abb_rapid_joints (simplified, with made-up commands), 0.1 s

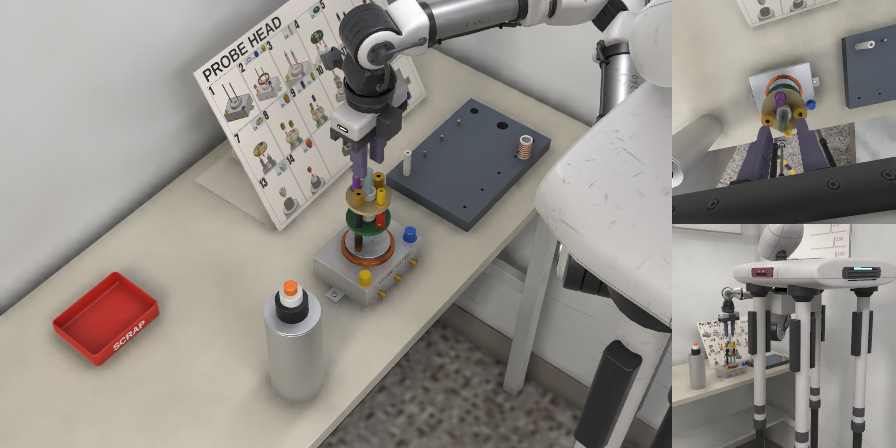R joints 61 110 -75 125 -65 91 61, 602 42 233, 0 0 -100, 10 -99 0, 28. Torso joints 687. Base. Camera -97 766 1258, 48 -45 -76, -70 -72 -1
MoveAbsJ [60.9,109.7,-74.5,125.3,-65.3,90.6,61.2], v10, fine, tool0;
g_MoveTo 28.0;
Set_torso [686.9];
Set_base [0.0,0.0,0.0];

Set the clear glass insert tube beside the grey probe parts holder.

MoveAbsJ [61.0,108.6,-76.8,126.7,-67.5,89.0,61.7], v150, fine, tool0;
